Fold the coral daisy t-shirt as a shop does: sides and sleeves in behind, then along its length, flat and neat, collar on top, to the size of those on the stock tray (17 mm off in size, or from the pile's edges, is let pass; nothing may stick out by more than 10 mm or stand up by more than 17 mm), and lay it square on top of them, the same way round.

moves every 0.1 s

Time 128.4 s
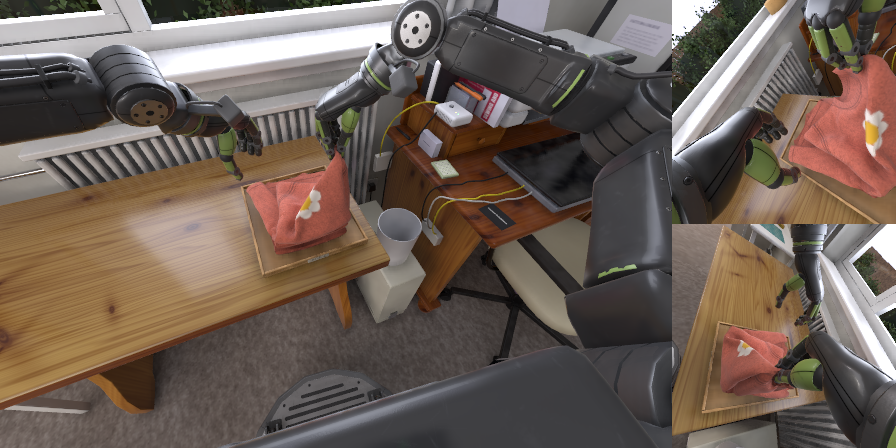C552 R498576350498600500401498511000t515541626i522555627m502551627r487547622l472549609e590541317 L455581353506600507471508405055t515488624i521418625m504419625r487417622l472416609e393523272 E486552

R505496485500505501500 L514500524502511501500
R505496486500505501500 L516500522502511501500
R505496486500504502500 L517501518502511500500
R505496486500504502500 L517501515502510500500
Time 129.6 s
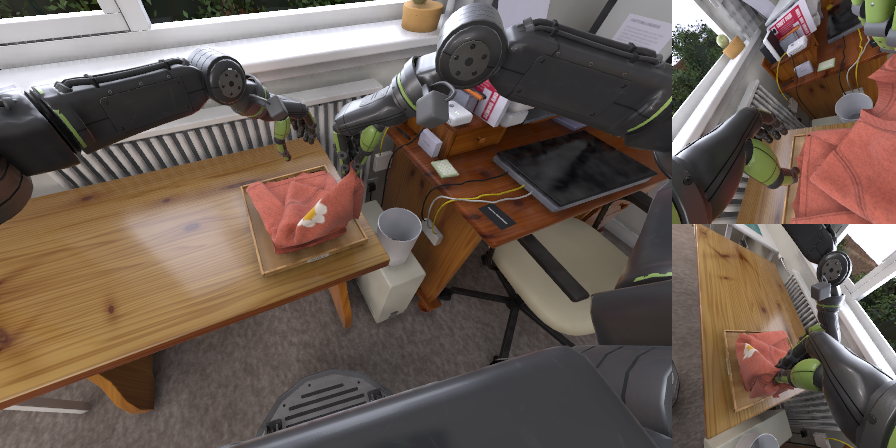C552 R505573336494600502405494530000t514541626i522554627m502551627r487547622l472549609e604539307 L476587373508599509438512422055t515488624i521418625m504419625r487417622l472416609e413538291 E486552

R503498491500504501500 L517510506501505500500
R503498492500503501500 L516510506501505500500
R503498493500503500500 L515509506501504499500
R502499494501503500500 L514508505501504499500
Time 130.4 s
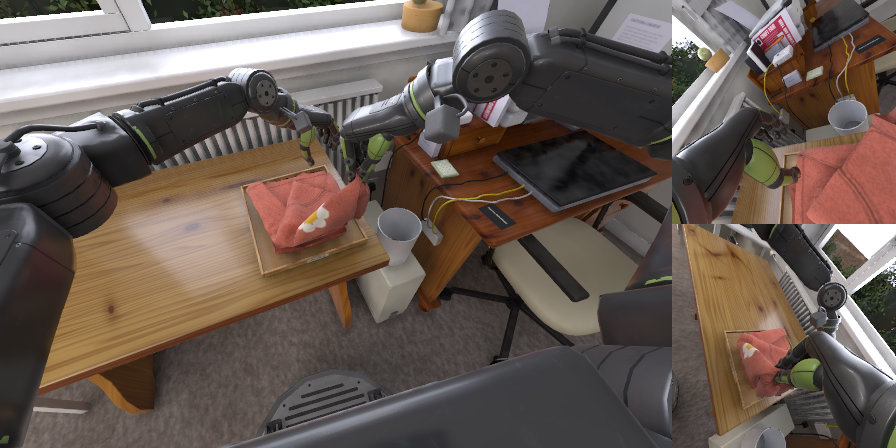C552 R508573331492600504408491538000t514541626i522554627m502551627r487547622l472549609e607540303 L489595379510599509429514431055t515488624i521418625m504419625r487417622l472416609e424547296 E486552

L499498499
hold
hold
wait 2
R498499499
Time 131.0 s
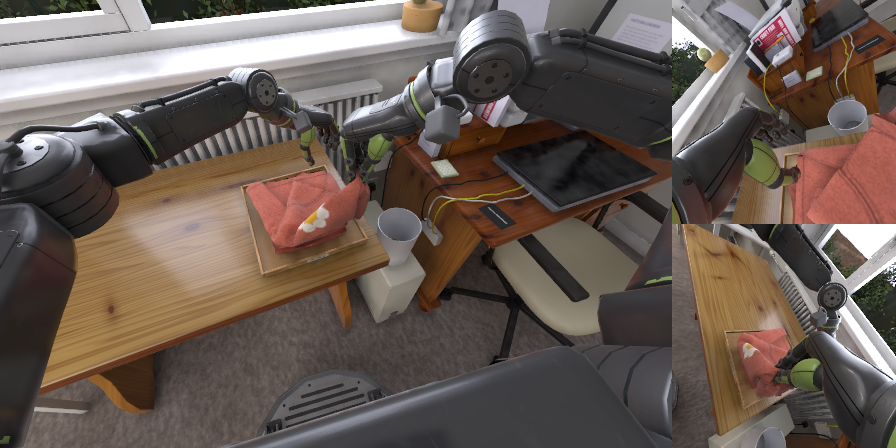C552 R508573331492600504408491538000t514541626i522554627m502551627r487547622l472549609e607540303 L489595379510599510429514431055t515488624i521418625m504419625r487417622l472416609e424547296 E486552

hold
hold
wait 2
L500500499
L500503498500501501500
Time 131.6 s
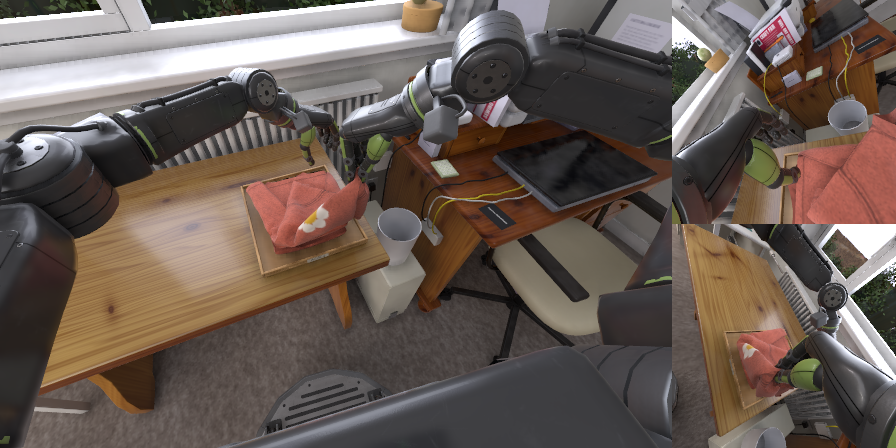C552 R507573331492600503408491538000t514541626i522554627m502551627r487547622l472549609e607540304 L489595379510599510429514431055t515488624i521418625m504419625r487417622l472416609e424547296 E486552

L501507498499502502500
L502511498498503502500
L503514497498505502500
L502515497497505503500
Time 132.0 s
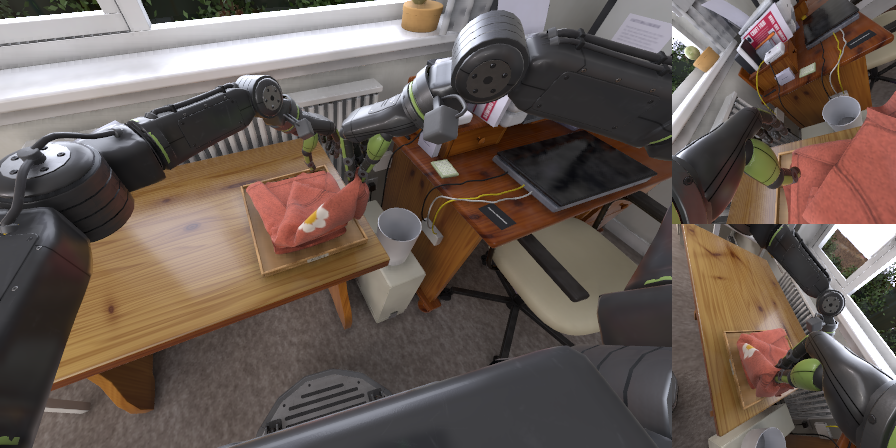C552 R507573331492600504408491538000t514541626i522554627m502551627r487547622l472549609e607540304 L490601379507600507425510434055t515488624i521418625m504419625r487417622l472416609e427550297 E486552

L502514497497505503500
L502514497497506504500
L502513498498505504500
L501512498499503502500
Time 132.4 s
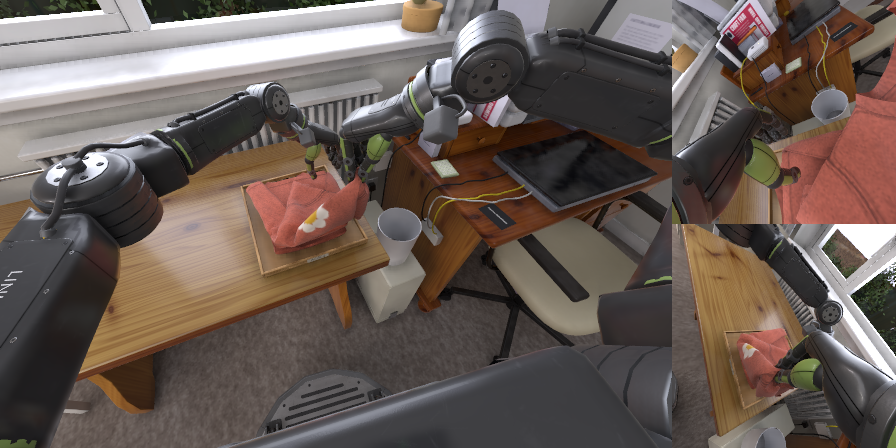C552 R507573331492600504408491538000t514541626i522554627m502551627r487547622l472549609e607540304 L491607378502600502420502440055t515488624i521418625m504419625r487417622l472416609e434554298 E486552

L499510498e505504502
L499508499500500500500e504502500
L499507499
L500505499
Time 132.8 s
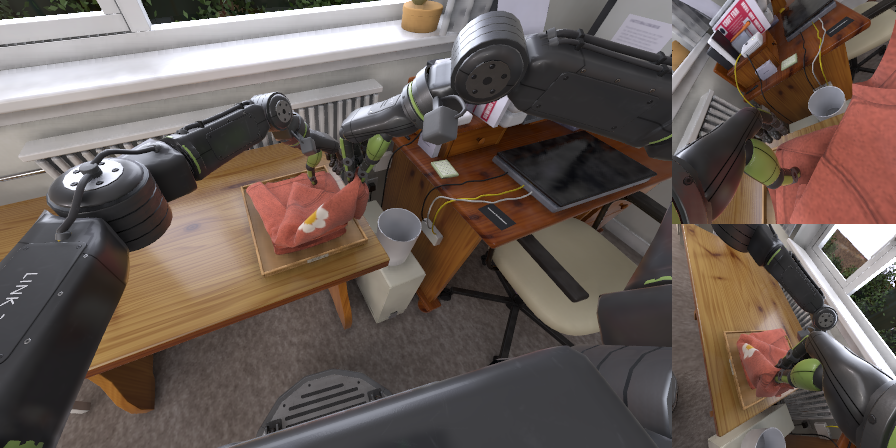C552 R507573331492600504408491538000t514541626i522554627m502551627r487547622l472549609e607540304 L491612378501600501420502441055t515488624i521418625m504419625r487417622l472416609e435556299 E486552

L500504499
L499505499
hold
R499499499
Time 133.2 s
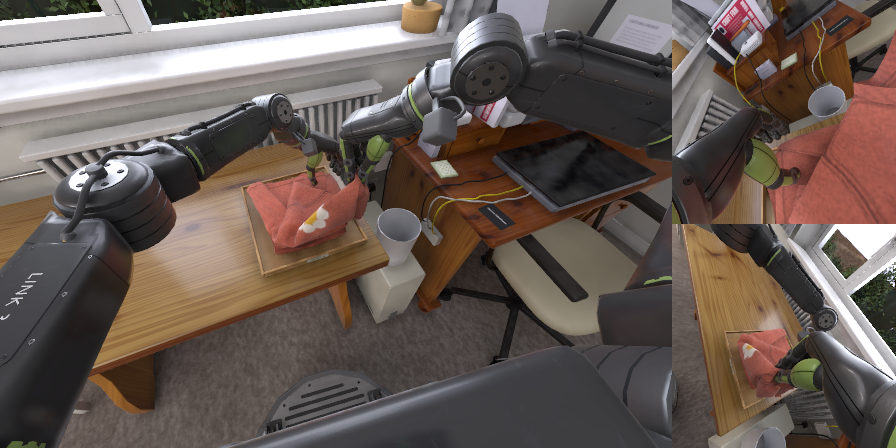C552 R507573331492600504408491538000t514541626i522554627m502551627r487547622l472549609e607540304 L491612378501600501420501440056t515489624i521418625m504419625r487417622l472416609e436556299 E486552

Lt500499501
hold
Lt500494500i500505500m500505500r500505500l500504500
Lt500495500
Li500505500m500505500r500505500l500504500
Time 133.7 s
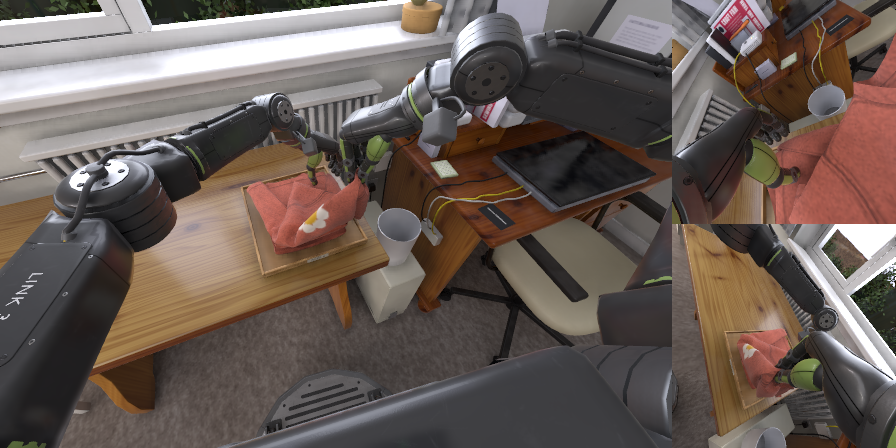C552 R507573331492600504408491538000t514541626i522554627m502551627r487547622l472549609e607540304 L491612378500600501420501440050t515488624i521422625m504423625r487422622l472420609e436556299 E486552

Lt500495500i500505500m500505500r500505500l500504500
Li500505500m500505500r500505500l500504500
Lt500495500i500505500m500505500r500505500l500504500
Li500505500m500505500r500505500l500504500
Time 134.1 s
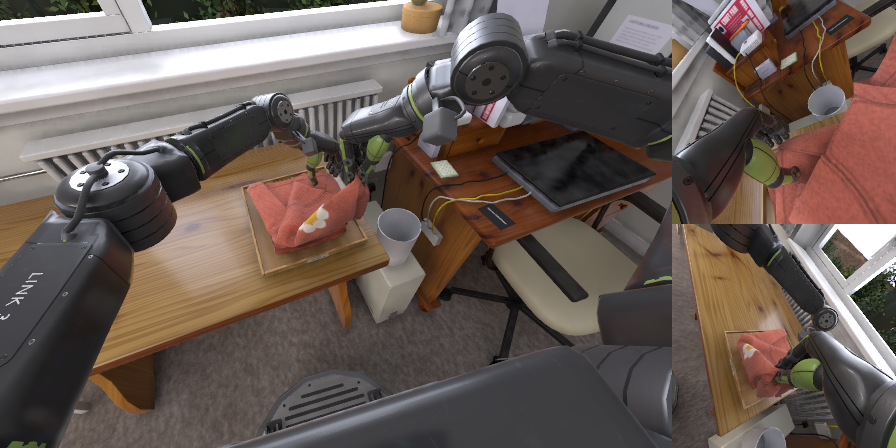C552 R507573331492600504408491538000t514541626i522554627m502551627r487547622l472549609e607540304 L491612378500600501420501440043t515487624i521429625m504429625r487428622l472424609e436556299 E486552

Lt500494500i500505500m500505500r500505500l500505500
Lt500499500i500505500m500505500r500505500l501505500
Li500505500m500505500r500505500l501505500
Li500505500m500505500r500505500l500505500
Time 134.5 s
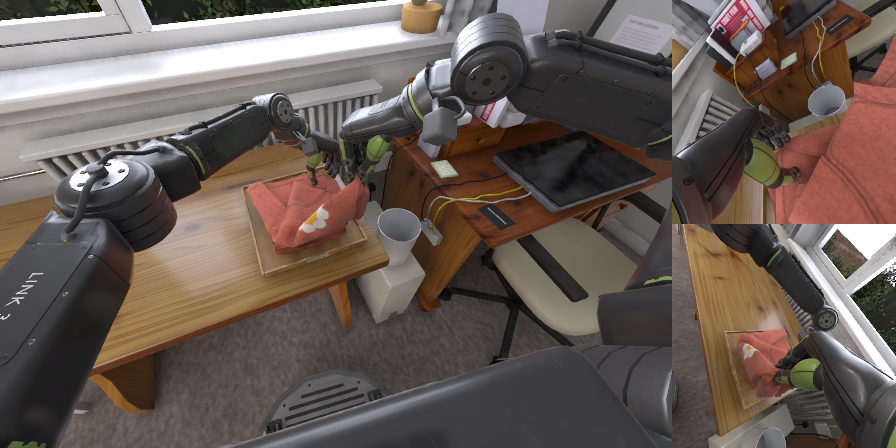C552 R507573331492600504408491538000t514541626i522554627m502551627r487547622l472549609e607540304 L491612378500600501420501440038t515488624i521434625m504435625r487434622l473430609e436556299 E486552

Li500505500m500505500r500505500l500505500
Li500505500m500505500r500505500l500505500
Li500505500m500505500r500505500l500506500
Li500505500m500505500r500505500l500506500
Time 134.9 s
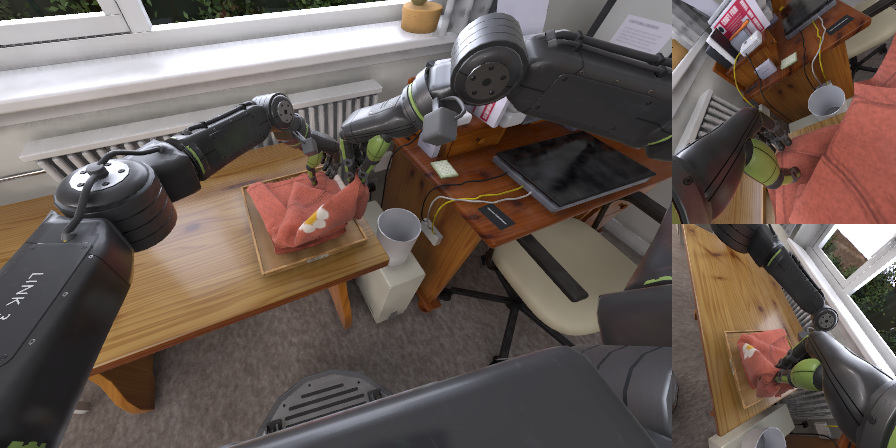C552 R507573331492600504408491538000t514541626i522554627m502551627r487547622l472549609e607540304 L491612378500600501420501440031t515488624i521441626m504442625r487441622l472438610e436556299 E486552

Li500506500m500505500r500505500l500506500
Li500506500m500505500r500505500l500506500
Li500506500m500505500r500506500l500506500
Li500506499m500505500r500506500l500506500
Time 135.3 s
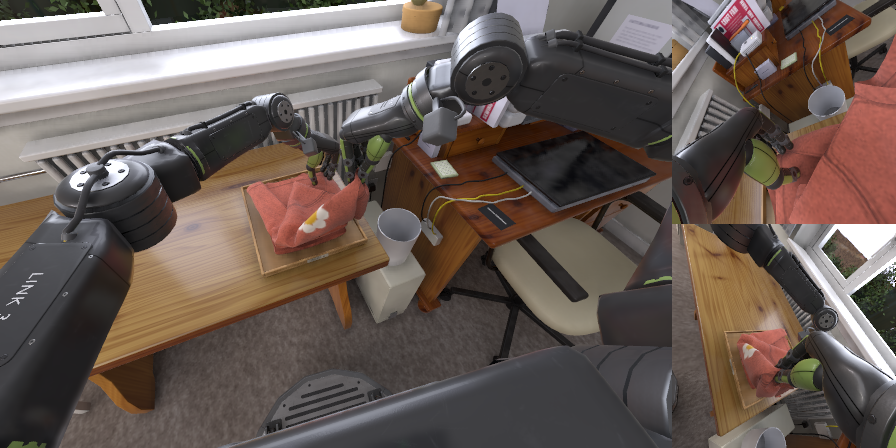C552 R507573331492600504408491538000t514541626i522554627m502551627r487547622l472549609e607540304 L491612378500600501420501440025t515488624i521448626m504448626r487448622l472446610e436556299 E486552

Li500506498m500506499r500506500l500506500
Lt500486499i500505498m500503498
Lt502468494i499512495m500507496
Lt504453486i498518491m501511494
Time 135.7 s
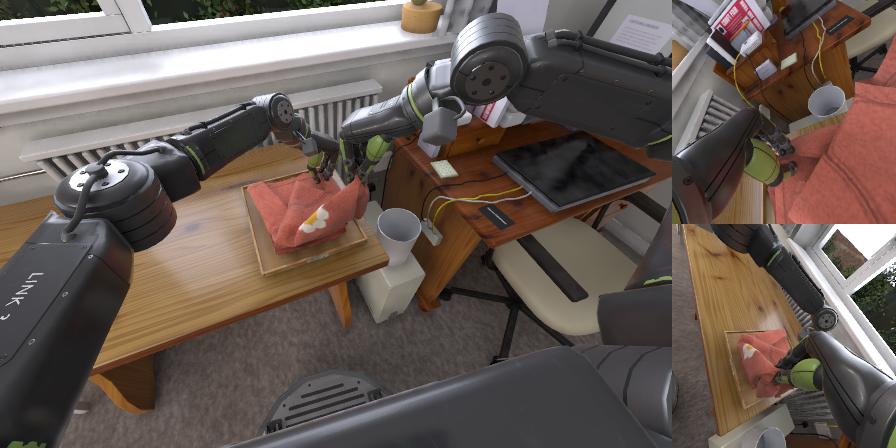C552 R507573331492600504408491538000t514541626i522554627m502551627r487547622l472549609e607540304 L491612378501600501420501441012t515479624i521456623m504450625r487452622l472451610e436556299 E486552

Lt505456482i496519489m501513493
Lt505464484m501512495
Lt505466484
Lt506466483
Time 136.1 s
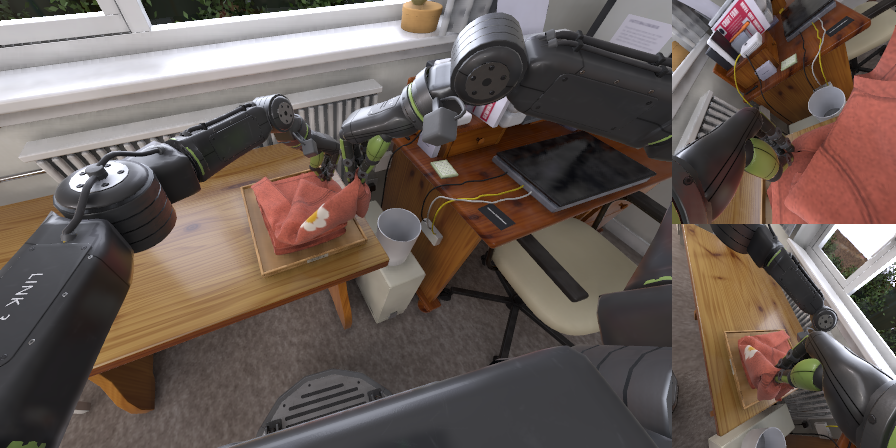C552 R507573331492600504408491538000t514541626i522554627m502551627r487547622l472549609e607540304 L491612378501600502419502441000t514465622i521454624m504456624r487452622l472451610e436557299 E486552

L496503498t506466483
hold
hold
hold
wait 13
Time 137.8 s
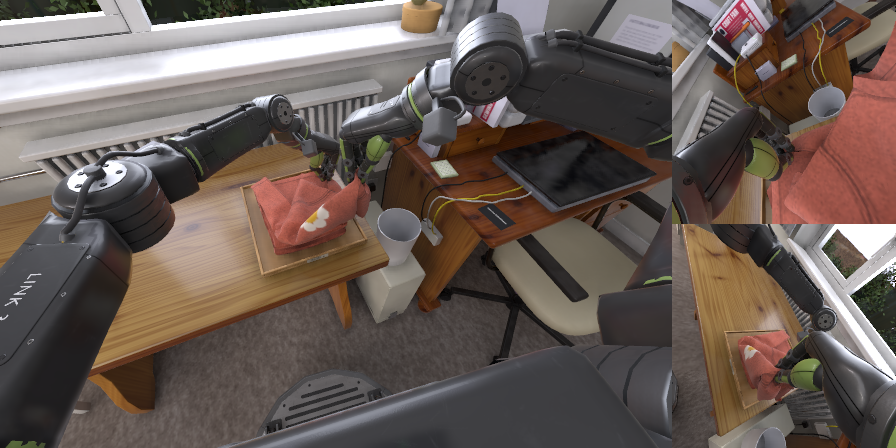C552 R507573331492600504408491538000t514541626i522554627m502551627r487547622l472549609e607540304 L491612378502600502419502441000t515464622i522453624m503456624r487452622l472451610e435556299 E486552

L496500498
L496497498
L496493497t506466483
L497488497
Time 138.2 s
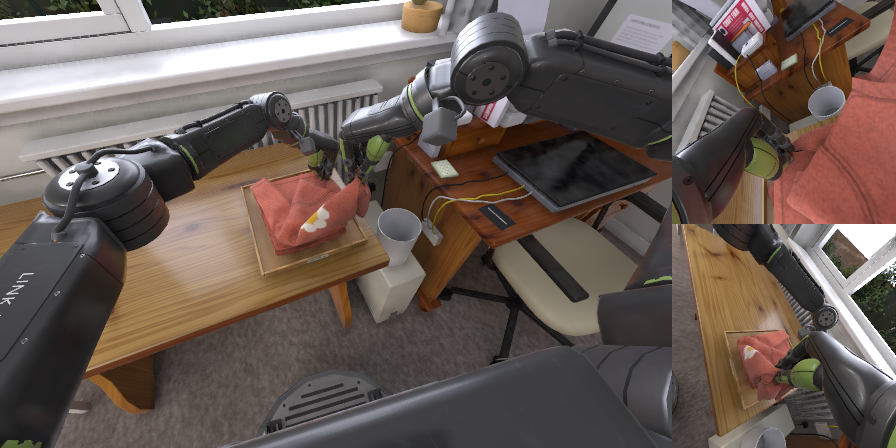C552 R507573331492600503408492538000t514541626i522554627m502551627r487547622l472549609e607540303 L490610377501600501420502441000t515464622i522453625m503456624r487453622l472451610e434556298 E486552

L498486496
L498486496501499499500i496523487
L497486496501498498500t505467482
L496486497501497498500
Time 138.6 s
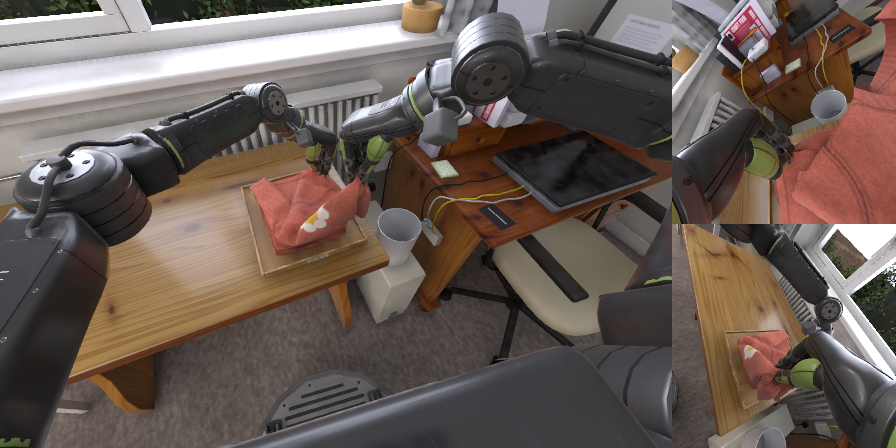C552 R507573331492600504408491538000t514541626i522554627m502551627r487547622l472549609e607540303 L490605376503600502421504439000t514463622i521453625m503455624r487453622l472451610e430553298 E486552

L496487497502497498500
L497488496502498498500
L496489496501498498500
L497490497e494492497
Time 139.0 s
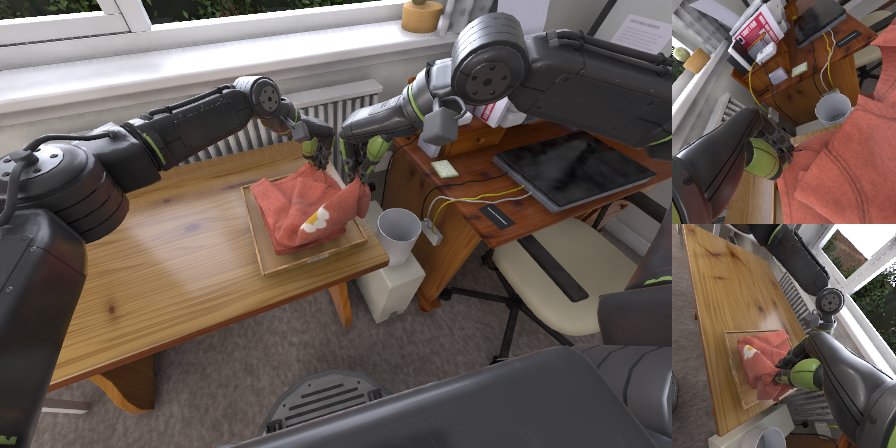C552 R507573331492600503408491538000t514541626i522554627m502551627r487547622l472549609e607540304 L488600375506600504423507436000t514463622i521453625m503456624r487453622l472451610e425550297 E486552

L497492497501499499500
L498493497501499499500
hold
L498498499
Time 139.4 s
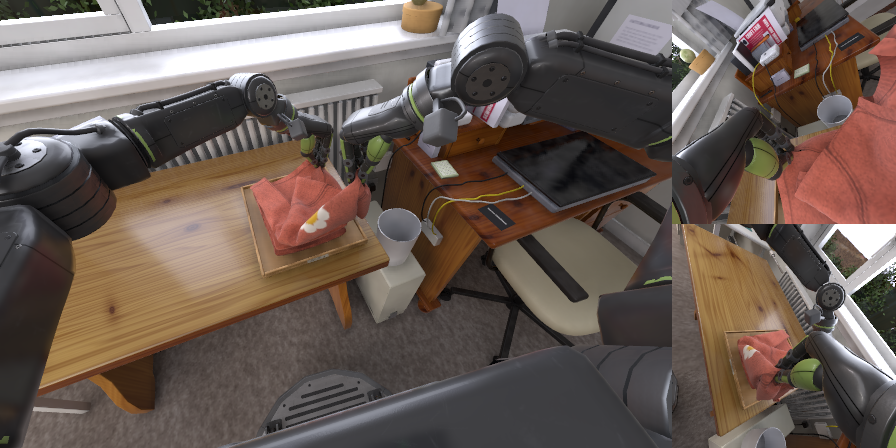C552 R507573331492600503408491538000t514541626i522554627m502551627r487547622l472549609e607540303 L488599375506600505424508436000t514463622i521453625m503456624r487453622l472451610e423548296 E486552

hold
hold
hold
R502495501500501501500 L499495500501498499500
R505491504501503501500 L499491500502496499500
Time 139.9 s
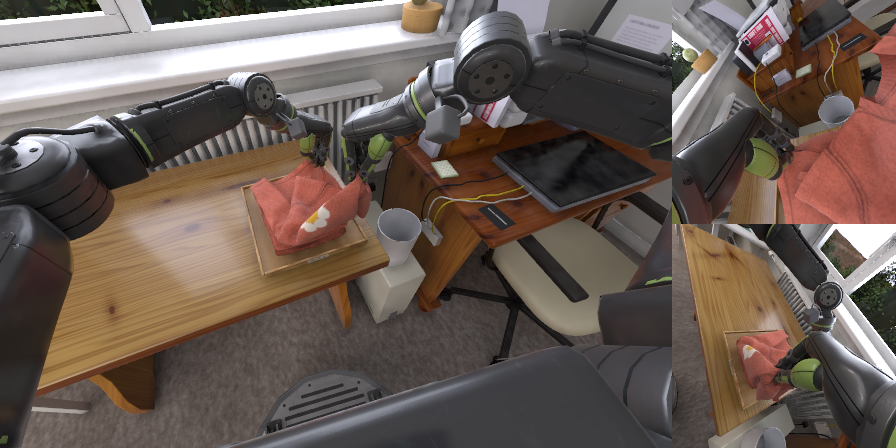C552 R508572332491600504409491539000t514541626i522554627m502551627r487547622l472549609e607540303 L488598375507600506425510434000t514463622i521453625m503456624r487453622l472451610e423547296 E486552

R506488505501503501500 L498488500502495499500
R506487506501503502500 L497486501502494498500
R507487507502504502500 L496485502503493498500
R508486508502504502500 L495485501503493498500
